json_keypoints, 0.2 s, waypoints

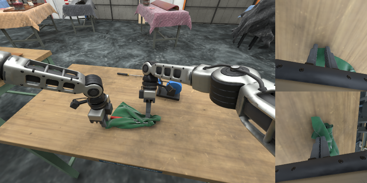R 446 -29 874, -53 2 -85, -85 4 53, 2. L 406 163 863, -1 0 -100, 100 -4 -1, 20. Base. Camera 123 4 1317, 73 3 -68, 5 -100 0
{"right": {"points": [509.4, -31.3, 976.2, 455.6, -29.1, 868.5, 437.2, -28.2, 879.8]}, "left": {"points": [406.5, 163.2, 983.2, 425.8, 162.3, 863.0, 385.8, 164.0, 863.3]}, "base": [0.0, 0.0, 0.000]}

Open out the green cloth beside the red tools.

{"right": {"points": [509.6, -31.5, 976.2, 455.0, -29.3, 868.9, 438.0, -28.5, 879.4]}, "left": {"points": [406.8, 163.2, 982.3, 423.0, 162.5, 862.2, 388.3, 163.9, 862.5]}, "base": [-0.5, 0.0, 0.000]}
